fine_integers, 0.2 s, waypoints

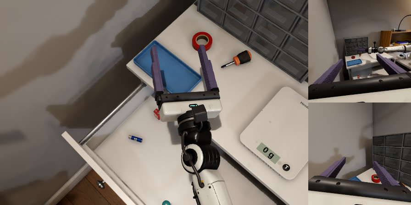R 626 -462 405, 99 13 -3, 12 -97 -22, 106. L 401 -76 529, 46 -87 -17, -87 -48 10, 128. Camera 251 -444 1019, 38 6 -92, -1 -100 -7
62646,-46237,40474,-20934,988,-19995,10600,40092,-7626,52890,17381,-9365,13777,12800

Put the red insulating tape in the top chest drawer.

63694,-47743,38079,-21174,2126,-20339,9900,40093,-7615,52912,17374,-9362,13774,12800
